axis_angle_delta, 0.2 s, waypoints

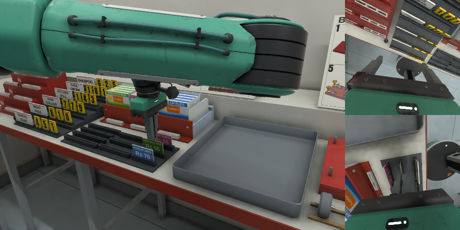R 420 -335 894, 1 0 -100, -97 22 -1, 5. L 557 249 1102, 0 0 -100, 0 -100 0, 110. Base. Camera -194 -627 1226, 87 32 -38, 33 -94 -5

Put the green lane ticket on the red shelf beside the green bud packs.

right position: 0.0 -0.1 0.0; gripper: 2.0
left position: 0.0 0.0 0.0
base: 0.0 0.0 0.0
